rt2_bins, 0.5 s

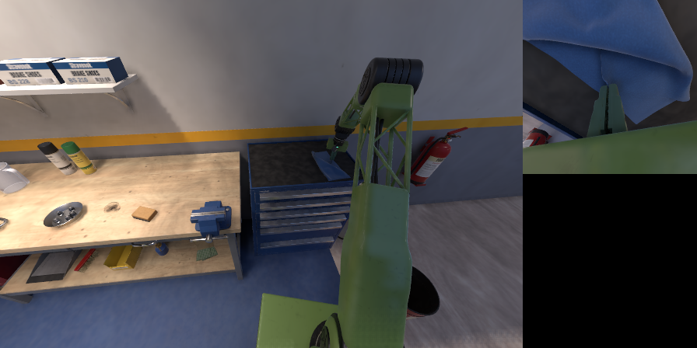R 967 -115 973, 0 4 -100, 18 98 4, 1. Base. Head 8 42. Camera 23 206 1652, 74 10 -67, 14 -99 0

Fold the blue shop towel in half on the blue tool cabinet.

0 146 140 156 121 129 186 255 128 128 128 128 128
